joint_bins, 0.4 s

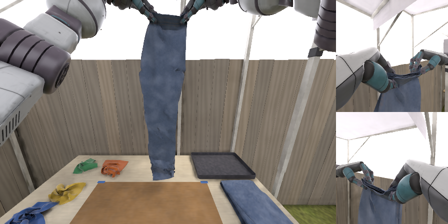R joints 148 15 -131 28 9 58 167, 804 -73 1922, 20 77 -61, 75 28 60, 1, tips 15 45 154, 26 64 155, 6 67 156. L joints 129 14 -43 29 97 -69 5, 803 69 1922, 20 -77 -61, -75 28 -59, 1, tips 21 -44 154, 31 -65 156, 6 -64 155. Torso joints 564. Base. Head 0 14. Camera 127 1 1595, 97 0 -24, 0 -100 0

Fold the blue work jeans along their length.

130 129 128 132 128 126 128 0 128 128 128 128 128 128 128 128 128 127 130 128 132 128 128 130 0 128 128 128 128 128 128 128 128 128 128 129 74 128 128 128
